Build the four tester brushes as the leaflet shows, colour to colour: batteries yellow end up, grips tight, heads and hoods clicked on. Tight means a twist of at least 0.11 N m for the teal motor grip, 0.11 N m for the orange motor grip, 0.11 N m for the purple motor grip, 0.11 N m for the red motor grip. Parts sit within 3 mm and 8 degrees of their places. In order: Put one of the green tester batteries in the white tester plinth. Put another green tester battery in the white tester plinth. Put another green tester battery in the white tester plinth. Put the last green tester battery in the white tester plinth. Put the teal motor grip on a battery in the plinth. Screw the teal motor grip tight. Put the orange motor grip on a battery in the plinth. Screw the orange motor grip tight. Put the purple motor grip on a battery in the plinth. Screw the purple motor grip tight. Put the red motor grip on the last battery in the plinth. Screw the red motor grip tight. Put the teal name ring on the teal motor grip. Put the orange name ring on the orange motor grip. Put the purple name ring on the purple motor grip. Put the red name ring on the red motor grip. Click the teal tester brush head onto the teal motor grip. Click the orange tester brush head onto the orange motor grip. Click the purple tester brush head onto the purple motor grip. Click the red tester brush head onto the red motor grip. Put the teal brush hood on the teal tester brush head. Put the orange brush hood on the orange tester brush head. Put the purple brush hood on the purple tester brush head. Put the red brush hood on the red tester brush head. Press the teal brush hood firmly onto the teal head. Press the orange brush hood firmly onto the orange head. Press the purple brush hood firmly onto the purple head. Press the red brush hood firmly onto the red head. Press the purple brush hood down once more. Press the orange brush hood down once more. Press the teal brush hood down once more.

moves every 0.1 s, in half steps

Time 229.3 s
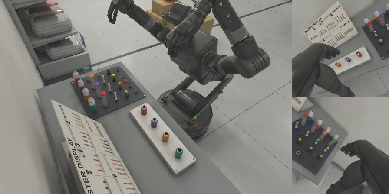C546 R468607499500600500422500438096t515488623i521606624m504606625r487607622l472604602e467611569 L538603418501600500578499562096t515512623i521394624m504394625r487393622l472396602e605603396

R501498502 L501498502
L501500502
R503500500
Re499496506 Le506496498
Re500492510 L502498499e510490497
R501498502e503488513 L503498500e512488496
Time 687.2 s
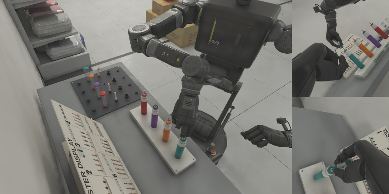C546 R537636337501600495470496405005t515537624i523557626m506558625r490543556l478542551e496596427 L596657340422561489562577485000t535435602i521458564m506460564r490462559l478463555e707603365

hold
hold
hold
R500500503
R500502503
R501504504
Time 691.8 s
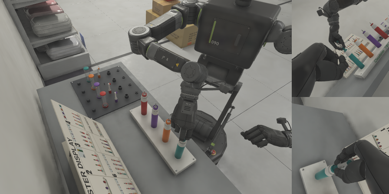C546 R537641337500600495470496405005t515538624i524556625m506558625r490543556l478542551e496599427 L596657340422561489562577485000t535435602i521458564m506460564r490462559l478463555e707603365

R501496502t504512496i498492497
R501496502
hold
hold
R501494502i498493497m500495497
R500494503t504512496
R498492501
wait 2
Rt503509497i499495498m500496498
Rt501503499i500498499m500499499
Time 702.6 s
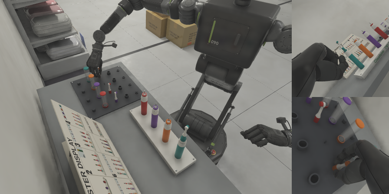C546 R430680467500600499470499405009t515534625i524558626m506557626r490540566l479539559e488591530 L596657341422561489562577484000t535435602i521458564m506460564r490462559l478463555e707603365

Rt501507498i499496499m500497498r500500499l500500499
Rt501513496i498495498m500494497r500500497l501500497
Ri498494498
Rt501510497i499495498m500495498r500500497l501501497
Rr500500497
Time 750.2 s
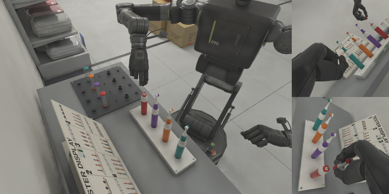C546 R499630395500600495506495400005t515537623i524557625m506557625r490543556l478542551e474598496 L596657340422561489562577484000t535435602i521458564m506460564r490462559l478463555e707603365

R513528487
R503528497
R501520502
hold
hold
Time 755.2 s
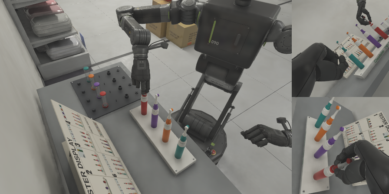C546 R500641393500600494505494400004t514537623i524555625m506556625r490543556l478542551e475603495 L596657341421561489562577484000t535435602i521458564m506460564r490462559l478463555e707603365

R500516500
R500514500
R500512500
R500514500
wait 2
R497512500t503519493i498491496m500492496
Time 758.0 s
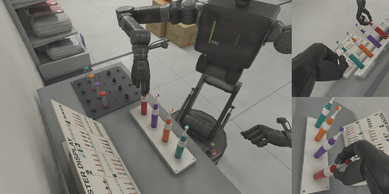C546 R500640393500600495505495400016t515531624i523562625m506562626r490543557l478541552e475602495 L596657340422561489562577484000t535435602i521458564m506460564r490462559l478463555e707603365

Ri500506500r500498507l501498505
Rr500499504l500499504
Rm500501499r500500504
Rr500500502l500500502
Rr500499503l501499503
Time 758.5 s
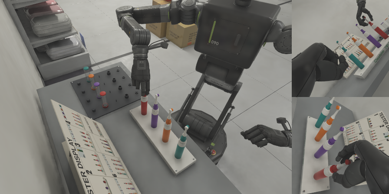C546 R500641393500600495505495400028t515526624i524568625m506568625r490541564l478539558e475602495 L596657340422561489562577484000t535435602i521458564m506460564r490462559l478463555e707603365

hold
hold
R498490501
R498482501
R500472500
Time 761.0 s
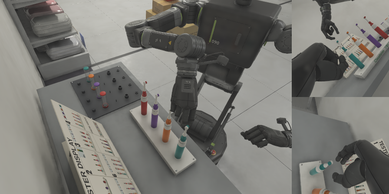C546 R535621340500600500488500401028t515526624i524568625m506568625r490540566l479539560e493593430 L596657340422561489562577485000t535435602i521458564m506460564r490462559l478463555e707603365

R520540468500504500500
R507554487e511522491
R499556498
R494552502
R497546503
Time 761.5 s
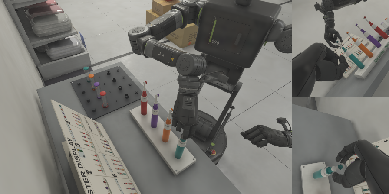C546 R536635336500600500487500401028t515526624i524568625m506568625r490540566l479539560e496599427 L596657340422561489562577484000t535435602i521458564m506460564r490462559l478463555e707603365

R498536501
R500528503
R500520503
R500514503
R500506503
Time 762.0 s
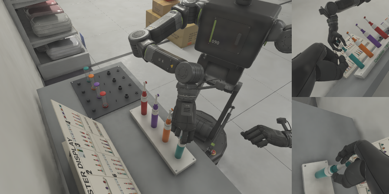C546 R537641336500600500487500401028t515526624i524568625m506568625r490540566l479539560e496603428 L596657340422561489562577485000t535435602i521458564m506460564r490462559l478463555e707603365

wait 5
R498496504
hold
hold
hold
Rt500505500i500495500m500496500
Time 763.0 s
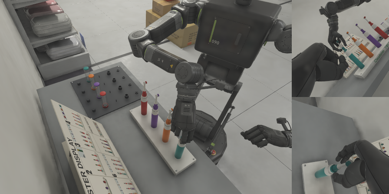C546 R536641337500600500487500401027t515526624i524568625m506568625r490540566l479539560e496603428 L596657340422561489562577485000t535435602i521458564m506460564r490462559l478463555e707603365

hold
Rt500505500i500495500m500496500
Rt500504500i500494500m500496500
Rt500504500i500495500m500496500
Rt500504500i500494500m500496500
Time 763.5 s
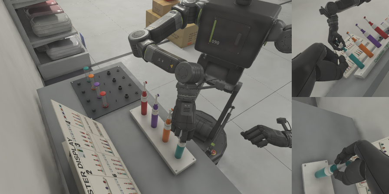C546 R536641337500600500487500401012t515533624i524559626m506561625r490540566l479539560e496603428 L596657340422561489562577485000t535435602i521458564m506460564r490462559l478463555e707603365

Rt500504500i500494500m500496500
Rt500504500i500499499m500496500
Rt500499500i500500499m500495500
Rt500504499i499495499m500499500
Rt501509497i499492498m500498498r500500498l500501498
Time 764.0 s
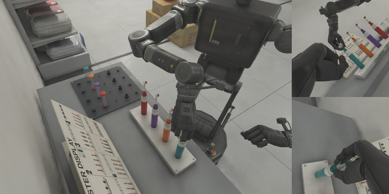C546 R536641337500600500487500401008t515535625i524557626m506558626r490540566l479539559e496603428 L596657340422561489562577485000t535435602i521458564m506460564r490462559l478463555e707603365

Rt501510497i499492498m500498498r500500497l501500497
Rt501510497m500496498l501500497
Ri498493498r500500497l501500497
R500498503500504500500r500500497
R500498503500506500500t501510497r500500497l500500498
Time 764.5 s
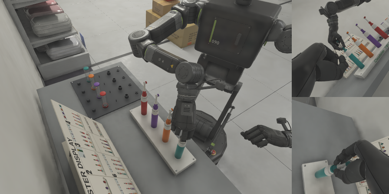C546 R537641337500600500485500401006t515536624i524556626m506558625r491540561l480539555e496603428 L596657340422561489562577485000t535435602i521458564m506460564r490462559l478463555e707603365

R500498503500508500500r500500497l500500498
R500498503500510500500l500500498
R500498503500514500500i498492497r499501498l500501498
R500498503500514500500t501511496m500496498
R503498503500516500500r500501498l500501499
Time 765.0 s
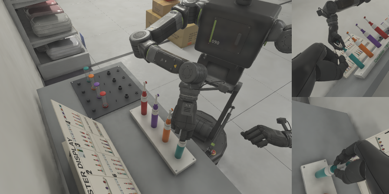C546 R536641337500600500475500403006t514536624i524555626m506558625r490541558l479540552e497603427 L596657340422561489562577485000t535435602i521458564m506460564r490462559l478463555e707603365

R501498504500516500500t502511496r500501499l500501499
R500498503500514500500m500495498r500501499
R500498503500512500500t503508498i499494498m500496498r500501499l500501499
R500496503500510500500r500501499
R500498503500508500500r499502499
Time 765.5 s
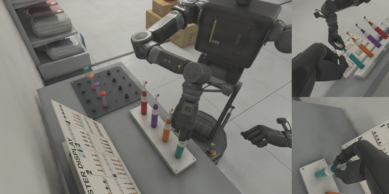C546 R536641337501600500463500407006t514536624i525555626m506558625r490542556l478541551e499603425 L596657340422561489562577485000t535435602i521458564m506460564r490462559l478463555e707603365

R500498503500506500500e503492495
R499498506500504500500
Rt504509497
hold
R500498503t504510497i498494498m499495498
Ri498493498m499494498
Rt502505499i499496499m500497499
Rt500499500i500500499m501500500
Ri500501500m501502500
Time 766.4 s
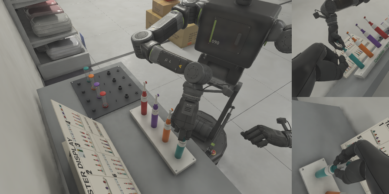C546 R536641337501600500461500408006t514536624i525555626m506559625r489543556l478542551e499602425 L596657340422561489562577485000t535435602i521458564m506460564r490462559l478463555e707603365

Rt500499500i500502500m500502500
Rt500498500i500502500m500502500
Rt500497500i500503500m500503500
Rt501492500i500513500m500510500r500498504l500499503
Rt501492500i499512499r500499503
Rt501494500i499507499m500504500r500498507l501498506
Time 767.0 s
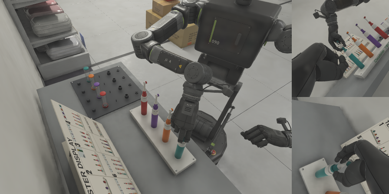C546 R537641337500600500461500408025t514528624i525567626m507569625r490542559l478541553e499602425 L596657340422561489562577485000t535435602i521458564m506460564r490462559l478463555e706603365

Rr500500504l500499504
Rr500500504l500500503
Rr500500502l500500502
Rr500500502l501499502
Rl501500501
Rr500499501l501500501
R500492503l500500501
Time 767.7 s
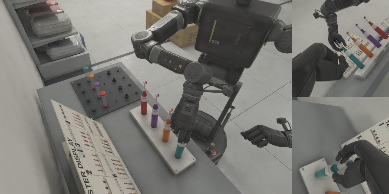C546 R537641337500600500461500408028t514525624i524569625m507569625r490541565l479539559e499602425 L596657340422561489562577485000t535435602i521458564m506460564r490462559l478463555e707603365

R500484503r500499501
R500474503
R500464503
R500452503
R498442501
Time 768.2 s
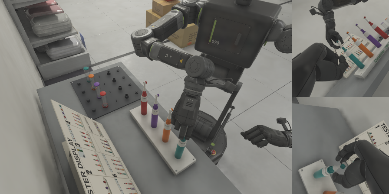C546 R537634337501600500461500408028t514525624i524569625m507569625r490540566l479539560e499599424 L596657340422561489562577485000t535435602i521458564m506460564r490462559l478463555e707603365

R498436501
R497426505
R485438525t501499500m500501500
R461466557e457482543
R442492581500498500500t500498500i499501500
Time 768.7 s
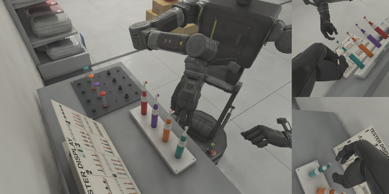C546 R533620342500600500461500408029t515525624i524569625m507569625r490540566l479539560e495592427 L596657340421561489562577485000t535435602i521458564m506460564r490462559l478463555e706603365

R437498590500496500500
R440498591500496500500i500502500m500501500
R440498591500496500500
R438498589502496499500t500499500m500502500
R437498587503496500500i500501500e459500598
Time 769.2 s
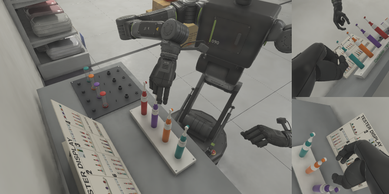C546 R517619365500600499464499407033t515523624i524571625m507571625r490540566l479539560e480595450 L596657340421561489562577484000t535435602i521458564m506460564r490462559l478463555e707603365

R437498587503496500500t500498500i500501500m500502500
R438498589500496500500
R441500592500496500500t500498500i500502500m500501500
R441500592502496499500
R438498589502496499500t500498500m500501500
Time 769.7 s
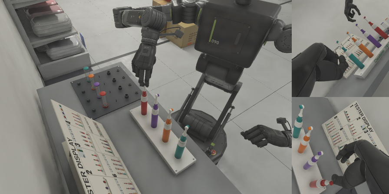C546 R501619388500600499468499405037t515521624i524573625m507573625r490540566l479539560e473595479 L596657340421561489562577484000t535435602i521458564m506460564r490462559l478463555e707603365

R433500586
R429504581500498500500
R423512576
R420516573
R419522569
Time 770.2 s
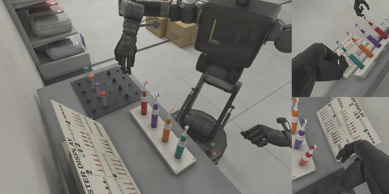C546 R482622409500600499469499405039t515520624i524573625m507573625r490540566l479539560e477593508 L596657340421561489562577484000t535435602i521458564m506460564r490462559l478463555e707603365

R419524566
R418524564
R418522561
R417520560
R416522561
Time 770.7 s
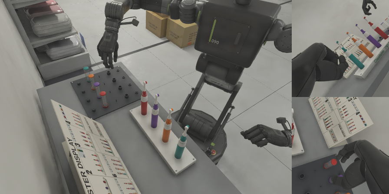C546 R460628425500600499469499405039t515520624i524573625m507573625r490540566l479539560e484589525 L596657340421561489562577484000t535435602i521458564m506460564r490462559l478463555e707603365

R418522561
R421524562
R424524562
R422524563
R421524562
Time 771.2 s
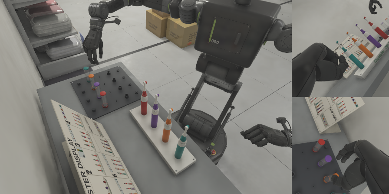C546 R439634442501600499469499405039t515520624i524573625m507573625r490540566l479539560e488586531 L596657341422561489562577484000t535435602i521458564m506460564r490462559l478463555e707603365

R422524559
R422524559
R431530554
R443538544
R457546530501498502500
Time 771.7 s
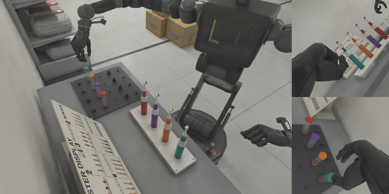C546 R420642456501600499469499405039t515520624i524573625m507573625r490540566l479539560e486588528 L596657341422561489562577484000t535435602i521458564m506460564r490462559l478463555e707603365

R473550517
R485548507
R494542502
R499530498
R502522499
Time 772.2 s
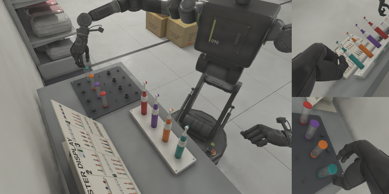C546 R416654459500600499470500405039t515520624i524573625m507573625r490540566l479539560e484591525 L596657341422561489562577484000t535435602i521458564m506460564r490462559l478463555e707603365

R502512499
R500504497
R500500497
hold
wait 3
R502498496
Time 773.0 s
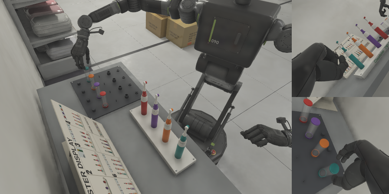C546 R416656459500600500470500405039t515520624i524573625m507573625r490540566l479539560e484592525 L596657341422561489562577484000t535435602i521458564m506460564r490462559l478463555e707603365

hold
hold
hold
R500504497
R500510497
R500516497
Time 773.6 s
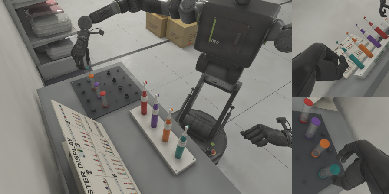C546 R416657458500600500470500405039t515520624i524573625m507573625r490540566l479539560e484592524 L596657341422561489562577484000t535435602i521458564m506460564r490462559l478463555e707603365

R499520498
R499524498
R499526498
R499526498
R498526501
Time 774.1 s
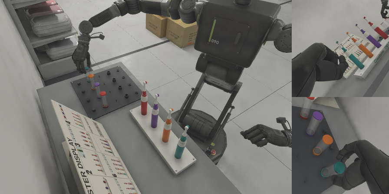C546 R416663458500600499470500405039t515520624i524573625m507573625r490540566l479539560e483594523 L596657341422561489562577484000t535435602i521458564m506460564r490462559l478463555e707603365

R500522500
R502518499
R502512499
R500508500
R499504498
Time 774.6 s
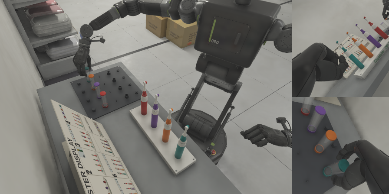C546 R416668458500600500470500405039t515520624i524573625m507573625r490540566l479539560e483596522 L596657341422561489562577484000t535435602i521458564m506460564r490462559l478463555e707603365

hold
hold
hold
R503498500
Rt500502500i500498500m500498500
Rt500505500i500496500m500495500
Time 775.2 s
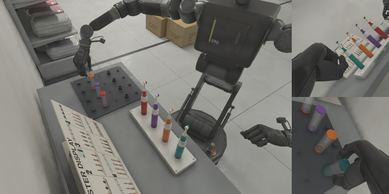C546 R416668458500600500470500405037t515521624i524572625m507572625r490540566l479539560e483596522 L596657341422561489562577484000t535435602i521458564m506460564r490462559l478463555e707603365

R502498499i500496500
Rt500504500i500496500m500495500
Rt500503500i500496500m500495500
Rt500503500i500496500m500495500
Rt500503500i500496500m500495500
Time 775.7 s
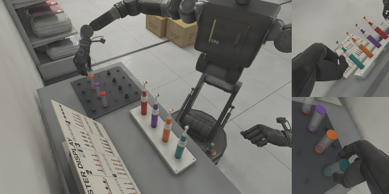C546 R416668458500600500470500405025t515525624i524566625m507565625r490540566l479539560e483596522 L596657341422561489562577484000t535435602i521458564m506460564r490462559l478463555e707603365

Rt500499500i500496500m500501500
Ri500498500
Rt501507499m499496499l500500499
Rt501514497i499497499m499493498r500500497l501500497
Rt501509498i499498499m500495499
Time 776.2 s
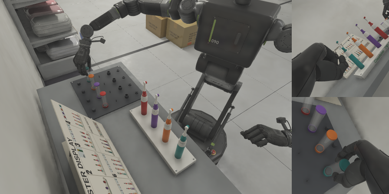C546 R416668458500600500470500405023t515527624i524565625m506564625r490540564l479539558e483596522 L596657341422561489562577484000t535435602i521458564m506460564r490462559l478463555e707603365

Rt501509498i499496499m500495498r500500497l501501497
Rt501511497i499494498m500494497r500500497l501500497
R500494497l500500498
R502490499t500511497m500494498r500500497l500500498
R502488499r500501497l500500498
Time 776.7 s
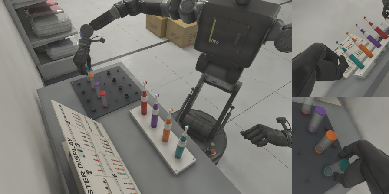C546 R416667458500600500470500405023t515527624i524564625m506564625r490540560l479539554e483596522 L596657341422561489562577484000t535435602i521458564m506460564r490462559l478463555e707603365

R500488500
R500484497i499495499r500501498l500501498
R500482497
R500482497
R500484500r500501499l500501499
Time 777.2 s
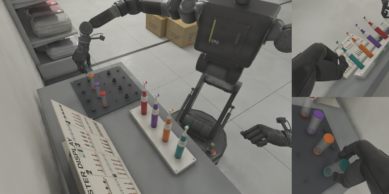C546 R416663458500600500470500405023t515527624i524565625m506564625r490541557l479540552e483594523 L596657341422561489562577484000t535435602i521458564m506460564r490462559l478463555e707603365

R500484500
R500486500
Rr500501499l500501500
hold
hold
R500490500
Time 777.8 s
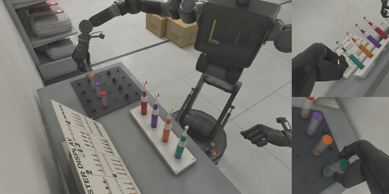C546 R416662458500600500470500405023t515527624i524565625m506564625r490543556l478542551e484594523 L596657341422561489562577484000t535435602i521458564m506460564r490462559l478463555e707603365

R500480500
R499470498
R500462497
R502452496
R502442496
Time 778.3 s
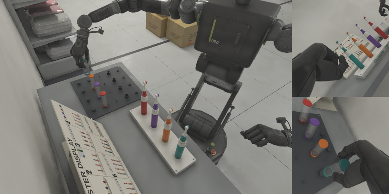C546 R416654458500600499470499405023t515527624i524565625m506564625r490543556l478542551e484592525 L596657341422561489562577484000t535435602i521458564m506460564r490462559l478463555e707603365

R503430497
R506422495
R519420482
R533424465
R554436449t499511498
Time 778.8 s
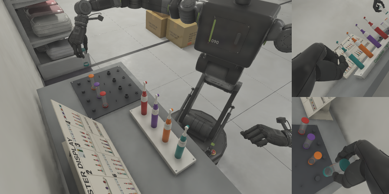C546 R420635455500600500470499405023t515527624i524565625m506564625r490543556l478542551e485589527 L596657341422561489562577484000t535435602i521458564m506460564r490462559l478463555e707603365

R572450439
R579458436t500512497
R576458435t501514496i499494498m500493497
R575458437497500500500t501515496i499493498m500492497
R573458435t501516496m499491497
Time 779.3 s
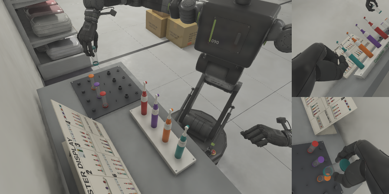C546 R439623439499600499470499405022t514527624i524564625m507564625r490543556l478542551e486587528 L596657341422561489562577484000t535435602i521458564m506460564r490462559l478463555e707603365

R575458434
R575458434
R575458437
R573460438e476508458
R573464438
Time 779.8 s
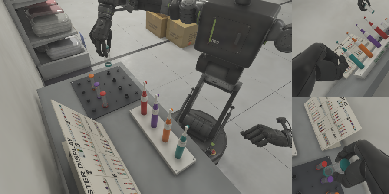C546 R459612423499600499470498405022t514527624i524564625m506564625r490543556l478542551e481590519 L596657340422561489562577484000t535435602i521458564m506460564r490462559l478463555e707603365

R573464435498500501500
R574470432t501514496m500492497
R574474429t501515496
R573484425
R571494419t501513497i499494498
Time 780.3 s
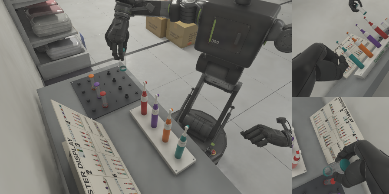C546 R478605405499600498470498405022t514527624i524564625m506564625r490543556l478542551e474593499 L596657340422561489562577484000t535435602i521458564m506460564r490462559l478463555e707603365

R568498419t501510498i499495499m500494498
R568500422
R568500422e501494403
R569500423
R568498422
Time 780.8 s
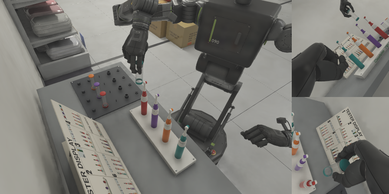C546 R497605384499600498470498405022t514527624i523564625m506564625r490543556l478542551e474592472 L596657340422561489562577484000t535435602i521458564m506460564r490462559l478463555e706602365

R566498423
R565496421
R566496423
R566496423
R566496423e541482415
